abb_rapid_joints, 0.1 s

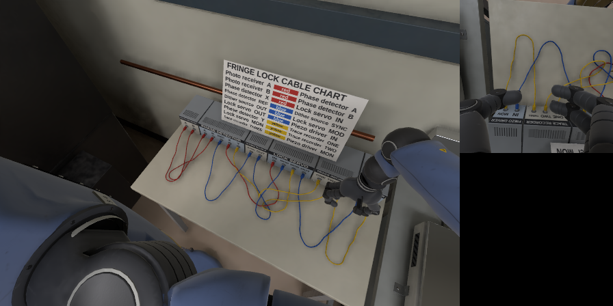R joints 105 77 -122 118 -73 -6 39, 554 -536 193, 0 0 -100, -1 100 0, 48, tips 0 -36 159, 15 35 160, -15 34 160. Torso joints 937. Base. Camera 135 -369 1001, 45 31 -84, 47 -88 -7
MoveAbsJ [105.0,77.2,-122.2,118.5,-72.8,-5.6,38.9], vmax, fine, tool0;
g_MoveTo 48.0;
Set_thumb [0.0,-36.0,158.6];
Set_index [15.2,34.5,160.3];
Set_middle [-15.2,34.4,160.1];
Set_torso [937.2];
Set_base [0.0,0.0,0.0];

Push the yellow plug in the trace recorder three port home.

Stop;
